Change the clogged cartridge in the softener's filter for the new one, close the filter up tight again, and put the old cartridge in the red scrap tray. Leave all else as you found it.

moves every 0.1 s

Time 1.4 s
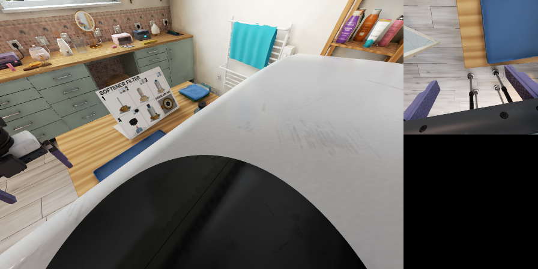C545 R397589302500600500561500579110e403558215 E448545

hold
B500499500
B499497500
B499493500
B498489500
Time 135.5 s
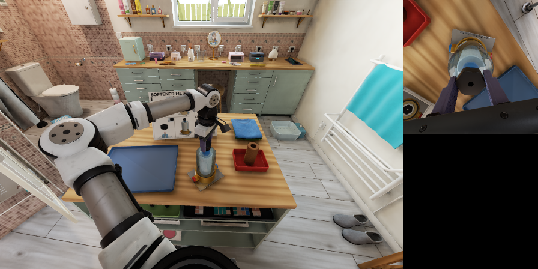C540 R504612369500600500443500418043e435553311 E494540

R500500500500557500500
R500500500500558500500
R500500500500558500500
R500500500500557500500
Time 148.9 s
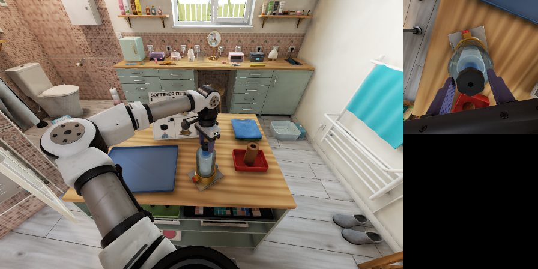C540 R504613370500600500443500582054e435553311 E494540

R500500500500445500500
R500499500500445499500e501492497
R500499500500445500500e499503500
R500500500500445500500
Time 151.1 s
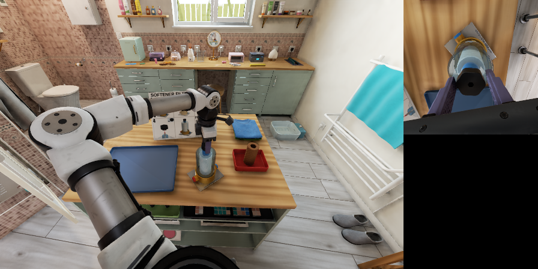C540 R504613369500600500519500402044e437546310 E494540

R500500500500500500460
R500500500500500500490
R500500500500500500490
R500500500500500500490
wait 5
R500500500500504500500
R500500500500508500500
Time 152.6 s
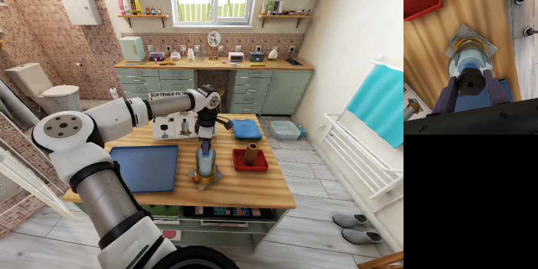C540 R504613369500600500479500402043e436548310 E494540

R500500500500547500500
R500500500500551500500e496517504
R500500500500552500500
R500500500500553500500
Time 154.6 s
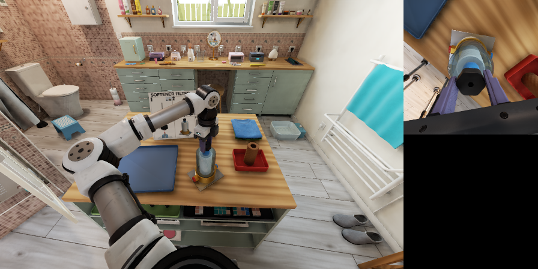C540 R504613370500600500557500582043e434569315 E494540

R500500500500520500500
R500500500500513500500e500496499
hold
hold
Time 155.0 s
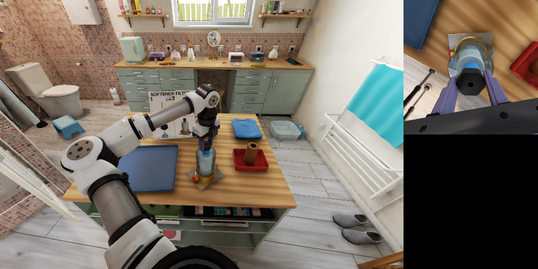C540 R504612370500600500569500572043e434568315 E494540

hold
R500500500500503500500
R500500500500507500500
R500500500500512500500
R500500500500515500500
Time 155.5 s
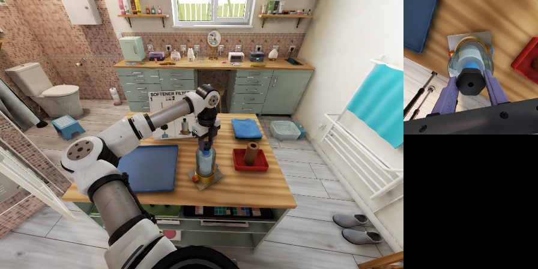C540 R504612370500600500576500565043e434568315 E494540

R500500500500516500500
R500500500500516500500
R500500500500513500500
R500500500500510500500
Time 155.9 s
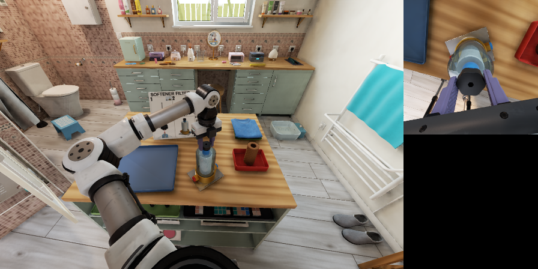C540 R504612369500600500588500548043e434569315 E494540

hold
hold
hold
R500500500500504500500
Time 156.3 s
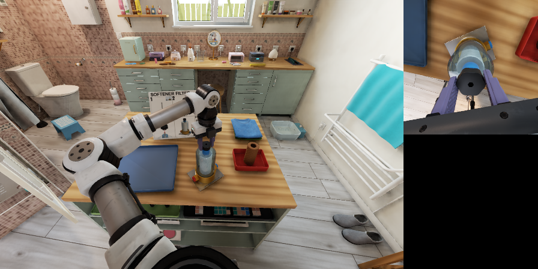C540 R504612369500600500590500544043e434569315 E494540

R500500500500508500500
R500500500500512500500
R500500500500515500500
R500500500500516500500e500493499
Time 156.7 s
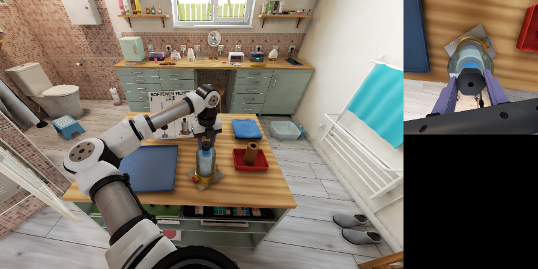C540 R504612369500600500595500531043e434570315 E494540

R500500500500516500500e499485497
R500500500500514500500
R500500500500511500500
R500500500500507500500
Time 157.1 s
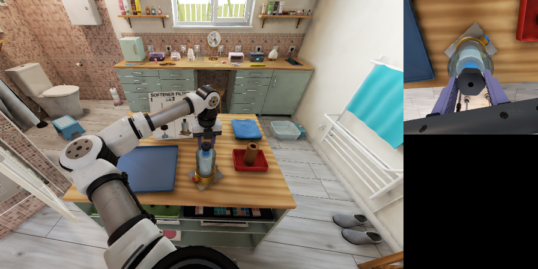C540 R504613369500600500599500512043e434567314 E494540

hold
hold
R500500500500505500500
R500500500500508500500
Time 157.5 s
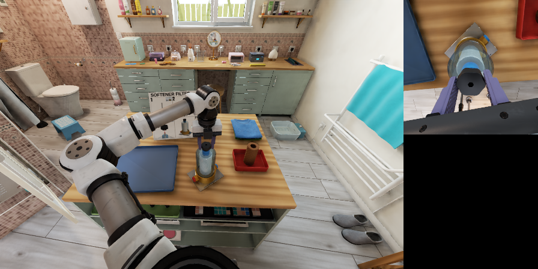C540 R504613369500600500600500509043e434567314 E494540

R500500500500511500500
R500500500500514500500
R500500500500516500500
R500500500500516500500
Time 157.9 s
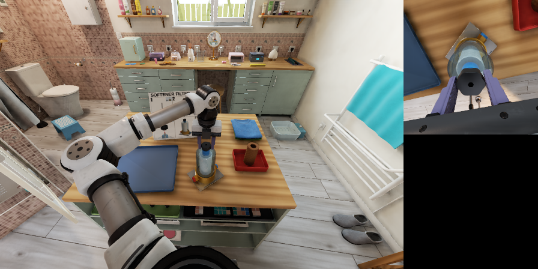C540 R504613369500600500600500492043e434568314 E494540

R500500500500516500500
R500500500500515500500
R500500500500513500500
R500500500500511500500
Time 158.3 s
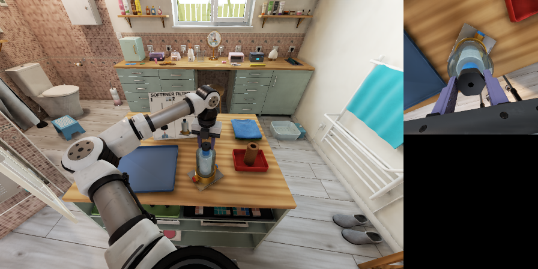C540 R504613369500600500597500475043e434568315 E494540

hold
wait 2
R500500500500503500528
hold
hold
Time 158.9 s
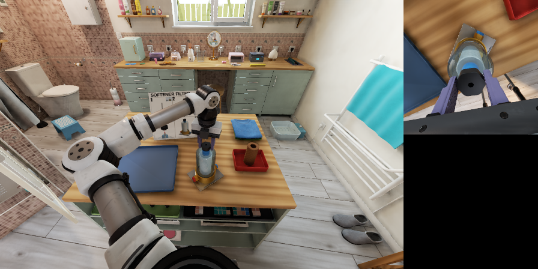C540 R504613369500600500596500473043e434569315 E494540

hold
hold
hold
R500498500
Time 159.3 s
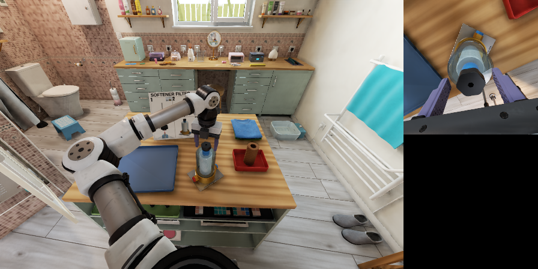C540 R504613369500600500596500471071e434569315 E494540

R500495500
R499487500500500500511
R499479500
R499471499500500500522e502477496
